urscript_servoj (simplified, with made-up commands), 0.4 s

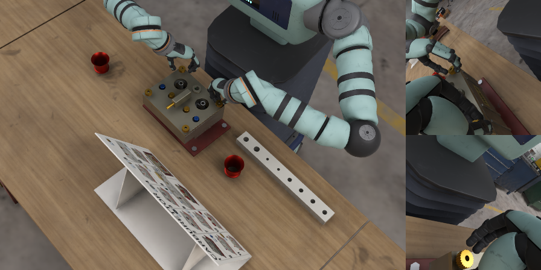R joints 55 44 -40 119 138 -113 -18, 334 -85 924, 0 0 -100, -68 73 -1, 33, tips 13 16 105, 17 63 105, 4 62 105. L joints 64 59 -56 129 111 -71 0, 346 69 922, -1 -1 -100, 11 99 -1, 5, tips 18 -32 103, 14 -47 104, 4 -51 105. Torso joints 220. Base. Camera 1057 512 2143, -42 -29 -86, -65 76 6
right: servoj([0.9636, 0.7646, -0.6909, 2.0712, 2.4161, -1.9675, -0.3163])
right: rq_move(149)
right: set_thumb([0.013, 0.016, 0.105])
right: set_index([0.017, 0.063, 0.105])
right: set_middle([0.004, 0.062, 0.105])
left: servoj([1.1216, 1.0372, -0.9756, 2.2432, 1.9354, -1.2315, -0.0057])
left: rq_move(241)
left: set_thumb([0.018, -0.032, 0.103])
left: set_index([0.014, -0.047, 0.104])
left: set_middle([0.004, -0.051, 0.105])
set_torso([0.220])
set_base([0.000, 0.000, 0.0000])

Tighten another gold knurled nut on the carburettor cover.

right: servoj([0.9645, 0.7637, -0.6919, 2.0739, 2.4145, -1.9665, -0.3131])
right: set_thumb([0.014, 0.017, 0.105])
right: set_index([0.018, 0.063, 0.105])
right: set_middle([0.004, 0.063, 0.105])
left: servoj([1.1226, 1.0399, -0.9734, 2.2431, 1.9350, -1.2312, -0.0051])
left: rq_move(255)
left: set_thumb([0.016, -0.054, 0.093])
left: set_index([0.016, -0.031, 0.097])
left: set_middle([0.004, -0.040, 0.101])
set_base([0.000, 0.000, 0.0002])
